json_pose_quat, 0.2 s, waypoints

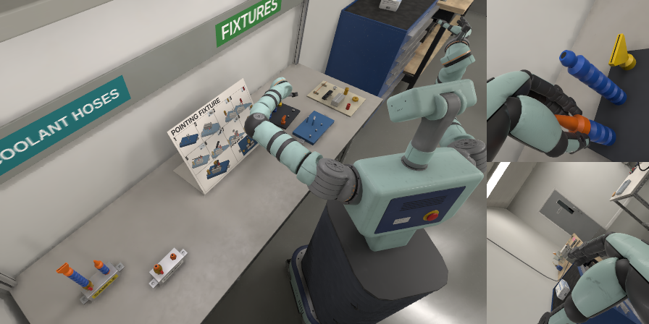R 501 -331 516, 98 8 17, 10 -99 -8, 81, tips 13 -10 103, 18 89 104, 3 90 105. L 675 248 75, 0 3 -100, -98 -20 -1, 15, tips 12 -21 105, 20 -50 105, 5 -48 106. Base. Camera -358 578 982, 61 -12 -78, -19 -98 0
{"right": {"position": [0.501, -0.331, 0.516], "rotation": [0.064, -0.644, -0.002, -0.763], "gripper": 0.081, "thumb": [0.013, -0.010, 0.103], "index": [0.018, 0.089, 0.104], "middle": [0.003, 0.090, 0.105]}, "left": {"position": [0.675, 0.248, 0.075], "rotation": [0.013, -0.776, 0.631, 0.008], "gripper": 0.015, "thumb": [0.012, -0.021, 0.105], "index": [0.020, -0.050, 0.105], "middle": [0.005, -0.048, 0.106]}, "base": [0.000, 0.000, 0.000]}

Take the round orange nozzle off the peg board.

{"right": {"position": [0.502, -0.331, 0.516], "rotation": [0.064, -0.644, -0.002, -0.762]}, "left": {"position": [0.675, 0.247, 0.073], "rotation": [0.012, -0.776, 0.631, 0.009], "gripper": 0.018, "index": [0.020, -0.052, 0.105], "middle": [0.005, -0.049, 0.106]}}
